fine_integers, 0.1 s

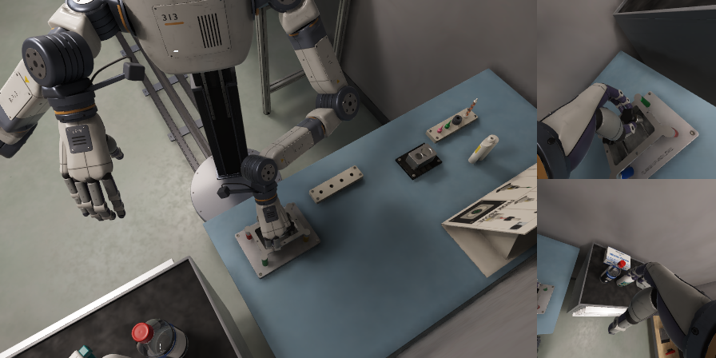R 544 -154 551, 0 0 -100, 100 0 0, 96, tips 15 -12 123, 21 106 124, 4 106 125, -13 107 122, -28 104 102. L 525 104 107, 0 1 -100, -99 -14 0, 24, tips 16 -29 124, 24 -67 125, 6 -68 125, -10 -43 56, -22 -42 51. Base. Camera 907 81 1156, -47 4 -88, 15 99 -4
54350,-15366,55100,22212,22211,8,9600,1496,-1196,12309,2111,10564,12424,395,10617,12530,-1254,10667,12163,-2814,10435,10223,52545,10429,10655,-23694,20495,47,2415,1558,-2854,12379,2375,-6740,12493,593,-6800,12470,-1036,-4315,5556,-2196,-4202,5063,0,0,0

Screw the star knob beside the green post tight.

54395,-15436,55068,22216,22213,0,9600,1493,-1192,12310,2112,10562,12425,393,10616,12531,-1256,10666,12164,-2815,10434,10224,52658,10435,10661,-19855,24299,9,965,1723,-4793,11759,2277,-5657,12193,551,-5830,12074,-1066,-4360,5542,-2156,-4205,5048,3,-4,3
